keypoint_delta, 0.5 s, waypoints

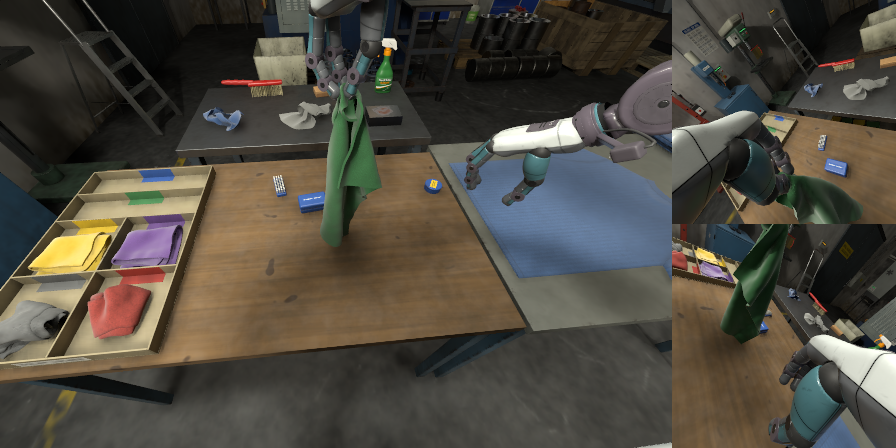R 331 368 401, 0 100 0, -71 0 70, 54, tips 21 21 153, 30 95 154, 5 95 154. L 16 172 434, -1 100 0, 87 1 -49, 0, tips 17 -49 152, 31 -65 154, 6 -70 155. Base. Head -6 50. Camera 1412, 0 77 64, 100 0 0

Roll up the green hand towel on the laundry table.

R500501501503500497497500503t500500500i500500500m500499500 L499499501500500500500500500t507475490i498516493m501510495 B500500500
